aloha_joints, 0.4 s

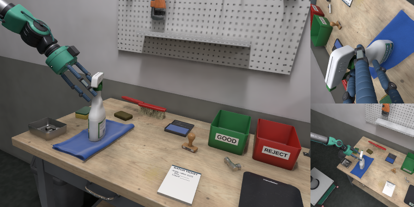R joints -42 -8 84 53 -59 16 103, 719 525 200, 66 27 -70, 0 -93 -36, 54. Torso joints 240. Camera 1276 -103 468, -39 86 -34, 90 44 8
[-0.734, -0.147, 1.463, 0.919, -1.032, 0.285, 1.792, 0.42, 0.240]

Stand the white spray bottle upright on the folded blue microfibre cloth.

[-0.752, -0.260, 1.447, 1.033, -0.994, 0.309, 1.762, 0.42, 0.240]
